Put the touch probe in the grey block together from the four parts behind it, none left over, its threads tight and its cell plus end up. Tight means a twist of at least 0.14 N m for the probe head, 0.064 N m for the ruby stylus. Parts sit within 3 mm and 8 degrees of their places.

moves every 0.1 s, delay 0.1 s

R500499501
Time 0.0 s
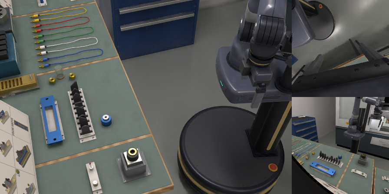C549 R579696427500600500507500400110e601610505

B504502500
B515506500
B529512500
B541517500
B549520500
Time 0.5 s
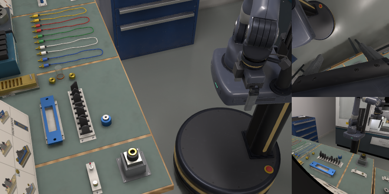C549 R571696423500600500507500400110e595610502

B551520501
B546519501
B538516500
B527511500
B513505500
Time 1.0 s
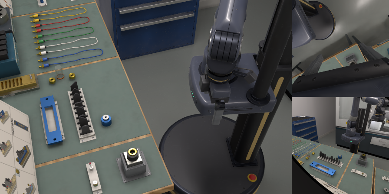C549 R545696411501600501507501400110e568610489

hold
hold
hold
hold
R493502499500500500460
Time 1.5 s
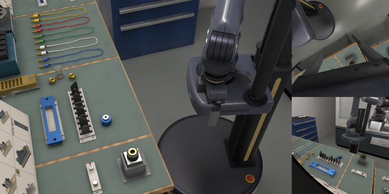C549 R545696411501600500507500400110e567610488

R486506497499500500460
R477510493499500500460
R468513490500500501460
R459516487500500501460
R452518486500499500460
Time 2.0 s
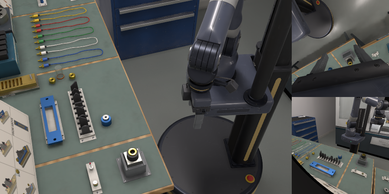C549 R534701407500600500507500400073e564612482

R447519484500499500460
R443520482
R443520482
R442521483
R442521482
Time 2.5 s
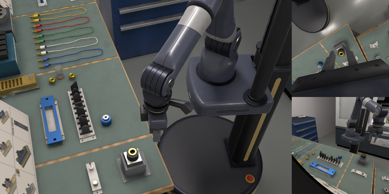C549 R504712397501600500508500400029e548620465

R443521482
R444522482
R445523483
R450523484
R456522486
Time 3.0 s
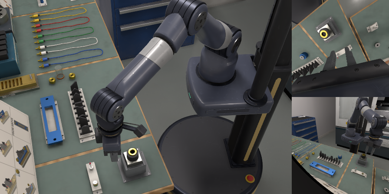C549 R470726386501600500508500400029e524643448

R467520489
R477518493
R486514496
R493510498500499501500
R498506499
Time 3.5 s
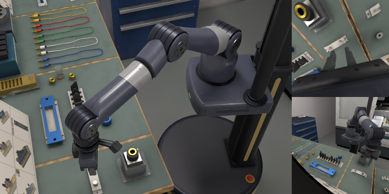C549 R459735382501600500508500400029e515657443

hold
hold
R501499501
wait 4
R501498502
R502498502
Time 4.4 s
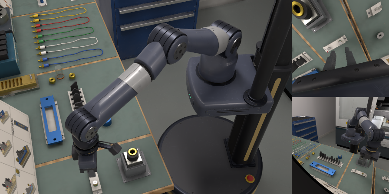C549 R458736382500600500509500400029e515658442

R502498502
hold
hold
hold
R500504501
R499511501
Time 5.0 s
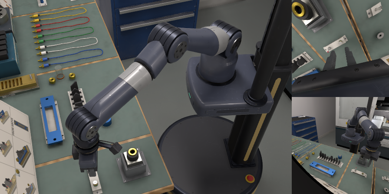C549 R459736382500600500509500400029e515657443

R499517501
R500522501
R501529501
R500531500
R500527501
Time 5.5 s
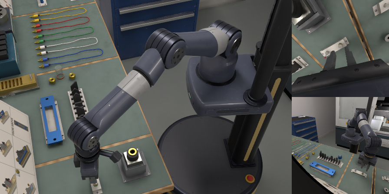C549 R458749382500600500509500400029e514662441

R501519501
R501513501
R501508500
R501504501
R501501501
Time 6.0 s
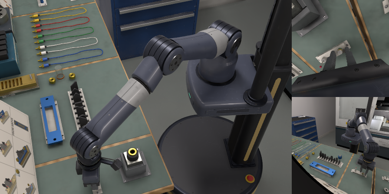C549 R458758382500600500509500400029e512667440

hold
R501500501500500500481
hold
R501499501
hold
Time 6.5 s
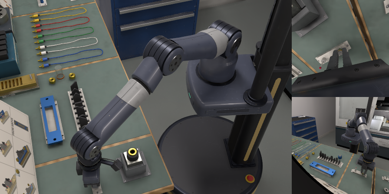C549 R458758382500600500509500400013e512667440

hold
R500498501499500500496
hold
R501499501
hold
R501498501
R501492501
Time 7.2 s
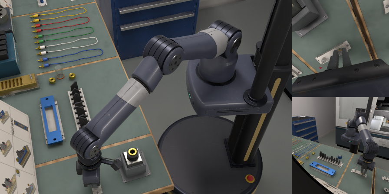C549 R458758382500600500509500400013e512667440

R501485501
R505477504
R511471507
R520466512
R528464517
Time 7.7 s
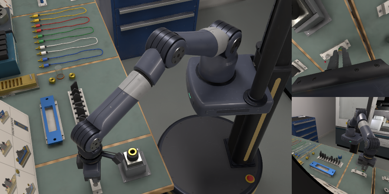C549 R461747384500600499509499400013e517655444

R535465521
R538468523
R538474524
R535481522
R529491518
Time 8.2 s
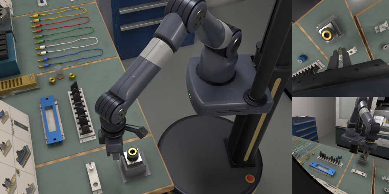C549 R478732394500600499509499400013e529635453

R523499514
R514505509
R507507504
R502505502
R501502501
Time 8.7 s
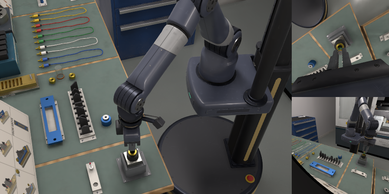C549 R489731401500600500509500400013e535629458

hold
hold
hold
R500500501
R500502502
R500504502
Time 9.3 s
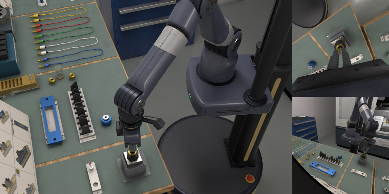C549 R489733401500600500509500400013e535629457

R500504501
R500504501
R500504501
R500504501
R500505501
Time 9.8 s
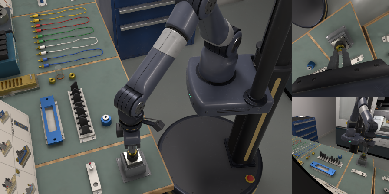C549 R489735401500600500509500400013e534630457

R500507501
R500498501
hold
hold
hold
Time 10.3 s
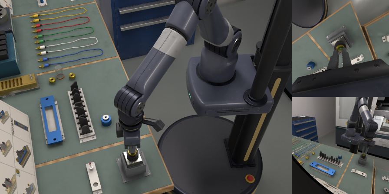C549 R489735401500600500509500400013e534630457

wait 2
R501501501
R501502501
R500502501
R500500501
hold
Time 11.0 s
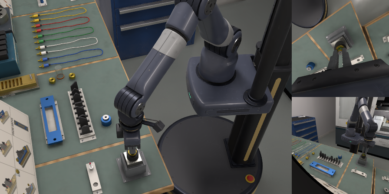C549 R489736401500600500509500400013e534630456

hold
R501500501
R501502501
R500503501
R500503501
R500503501
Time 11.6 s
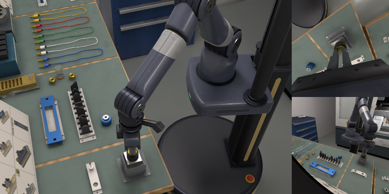C549 R489737401500600500509500400013e533631456

R500502501
hold
R501500501
hold
hold
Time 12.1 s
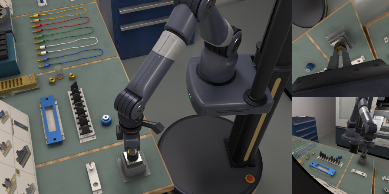C549 R488738401500600500509500400013e533631456

hold
hold
R501500501
hold
R500500501
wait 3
R501500501
R501501501
hold
hold
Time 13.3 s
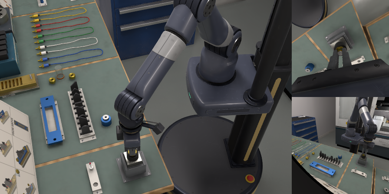C549 R488738401500600500509500400013e533631455

R500499501
hold
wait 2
R501499501500500500511
hold
hold
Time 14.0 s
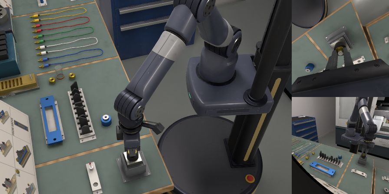C549 R489738401500600500509500400024e533631455

hold
R500497501500495500534
R500492501500483500500
R500485502500471500500
R499475505500458500500
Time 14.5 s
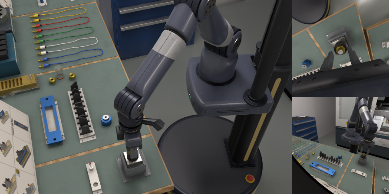C549 R488736401500600500526500404047e533631456

R494469513500450500500
R487470526500448500500
R481478537500448500500
R477491545501448500500
R474503550501446501500
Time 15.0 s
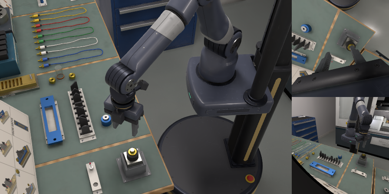C549 R482723413500600499593499464058e535624465

R474513550500446500500
R475520548501447500500
R476527546501447501500
R479532541500447501500
R482533534500447500500
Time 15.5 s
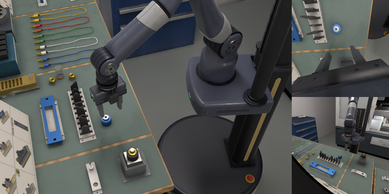C549 R467735441500600499574500567058e526625476

R487533526501446500500
R492529517501447501500
R496523510500451501500
R498516505500459500500
R500510502500471500500
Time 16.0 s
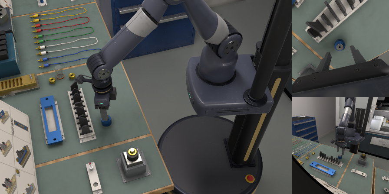C549 R462750450501600500490500600058e517631476

R500505501500486501500
hold
hold
hold
R500505500
R499511499
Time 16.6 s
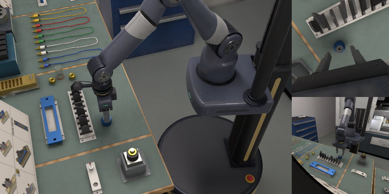C549 R462751450500600500478500598058e516632476

R499515499
R500516500
R501514500
R501510500
R501506501
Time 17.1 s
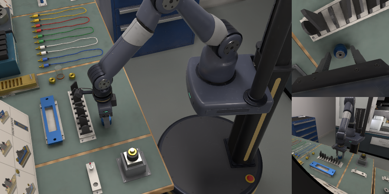C549 R462760449500600500478500598058e512637473

R501503501
hold
hold
R500499501500500500476
hold
hold
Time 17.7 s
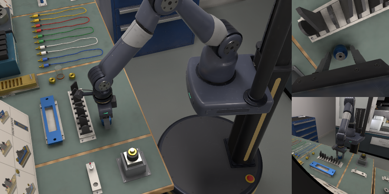C549 R462761449500600500478500598049e511637473

hold
hold
hold
R501499501500500500493
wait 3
R501499501499500500504
hold
R501499501500500500500
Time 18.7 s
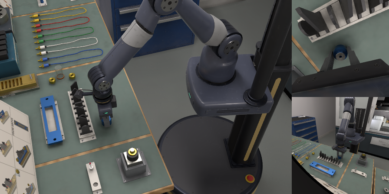C549 R462761449500600500478500598039e511637473

hold
hold
R501492500500498500500
R501484499500496500500
R504475495500494500500
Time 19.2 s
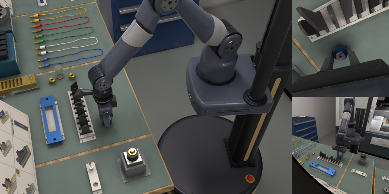C549 R462760449500600500477500597039e512636473

R508468489500492500500
R513463479500492500500
R518462470500492500500
R523464462500492500500
R526468457500492500500
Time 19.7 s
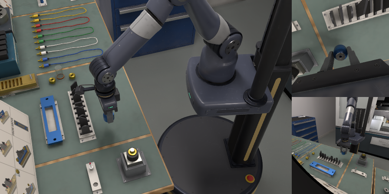C549 R467743440500600500464500593039e523628473

R527474453499492500500
R528479452499492499500
R527484454500492499500
R524490459500492500500
R520496466499492500500
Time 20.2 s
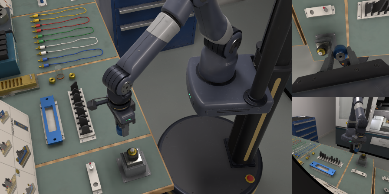C549 R481729414500600501450500586039e533626465

R515500474499492500500
R509504484499494500500
R506506491500495500500
R503505497
hold
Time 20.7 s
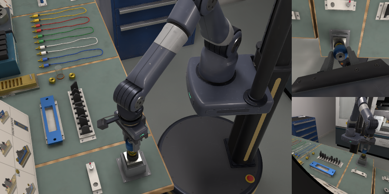C549 R488730401500600500439500579039e535628458

hold
hold
R500500501
R500503501
R500504501
R500504501
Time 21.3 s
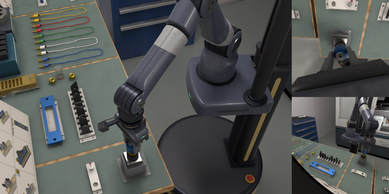C549 R489732401500600500438500579039e535629457

R500504501
R501504501
R501504501
R501504500
R500504500
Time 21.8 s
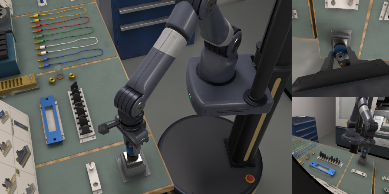C549 R489735401500600500438500579039e534630457

R500504501
R500503501
R501502501
R501501501
hold
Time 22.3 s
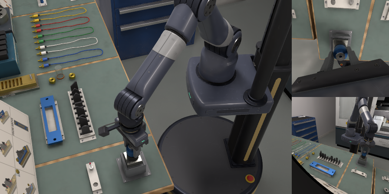C549 R489737401500600500438500579039e533631456

hold
R500500501499523500500
R500500501499546500500
R500500501499554500500
R500500501499554500500
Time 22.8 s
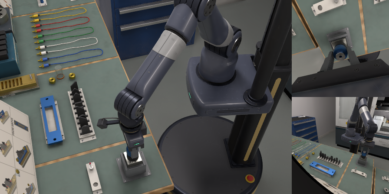C549 R489737401500600500478500598039e533631456

R500500501499555500500
R500500501499555500500
R501500501499555500500
R501500501499555500500
R501500501499555500500
